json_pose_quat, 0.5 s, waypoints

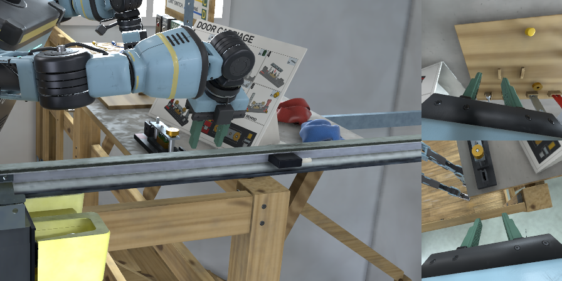R 594 -198 108, -18 33 -93, 88 48 0, 45. L 337 433 93, 18 4 -98, -18 98 1, 44. Base. Camera 674 -1553 555, -5 95 -31, 99 8 8
{"right": {"position": [0.594, -0.198, 0.108], "rotation": [0.164, -0.500, -0.845, -0.099], "gripper": 0.045}, "left": {"position": [0.337, 0.433, 0.093], "rotation": [0.092, -0.089, 0.992, 0.013], "gripper": 0.044}, "base": [0.000, 0.000, 0.000]}

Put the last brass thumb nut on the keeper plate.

{"left": {"position": [0.338, 0.586, 0.068], "rotation": [0.122, -0.349, 0.928, 0.046]}}
